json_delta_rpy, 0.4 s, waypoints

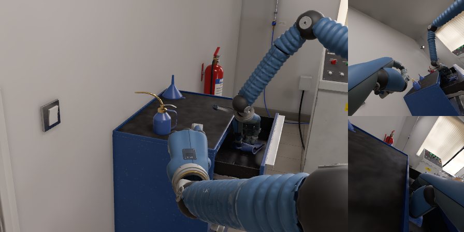R 635 -673 38, 3 -11 -99, -19 -98 10, 18, tips 29 65 197, 37 109 199, 7 109 200, -22 110 194. L 687 67 292, 32 -70 -64, -27 58 -77, 0, tips 56 -124 151, 50 -175 193, 10 -64 104, -18 -60 95. Camera 411 1042 840, 30 -88 -37, -94 -33 4

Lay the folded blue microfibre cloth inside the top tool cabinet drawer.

{"right": {"position": {"x": -0.2, "y": -0.3, "z": -4.7}, "rotation": {"roll": -1.0, "pitch": 0.9, "yaw": 0.0}, "thumb": {"thumb_x": -0.2, "thumb_y": -0.5, "thumb_z": 0.2}, "index": {"index_x": -0.1, "index_y": -0.5, "index_z": 0.0}, "middle": {"middle_x": 0.0, "middle_y": -0.2, "middle_z": -0.5}, "ring": {"ring_x": 0.4, "ring_y": -0.6, "ring_z": -0.1}}, "left": {"position": {"x": 0.1, "y": 0.0, "z": -0.1}, "rotation": {"roll": -0.1, "pitch": 0.1, "yaw": -0.1}, "thumb": {"thumb_x": -0.1, "thumb_y": 0.0, "thumb_z": -0.1}, "index": {"index_x": 0.3, "index_y": 0.4, "index_z": 0.6}, "middle": {"middle_x": 0.0, "middle_y": 0.0, "middle_z": -0.1}, "ring": {"ring_x": 0.0, "ring_y": -0.3, "ring_z": 0.3}}}
